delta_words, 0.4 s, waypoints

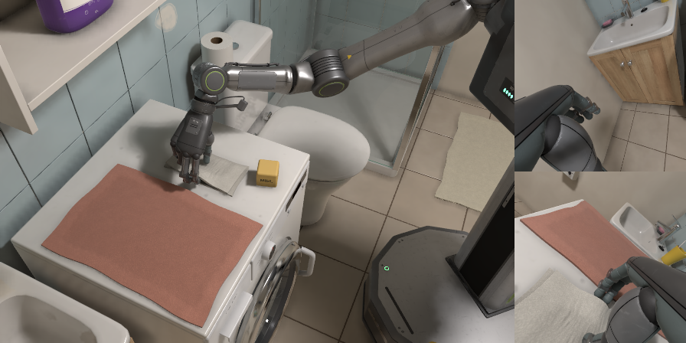R -144 962 866, -2 100 3, -39 2 -92, 56, tips 17 19 148, 28 93 149, 7 92 149, -12 48 78, -26 46 71. L 235 827 143, 0 100 0, 95 0 33, 114, tips 18 13 147, 25 -124 148, 5 -124 149, -15 -125 145, -33 -123 122. Camera 992, 1 75 67, 100 -1 0

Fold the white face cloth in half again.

R right 7 up 25 away 6 tipnear 1 cw 28 close 1t500500500i500501500m500500500r500500500l500500500 L right 0 tipaway 0
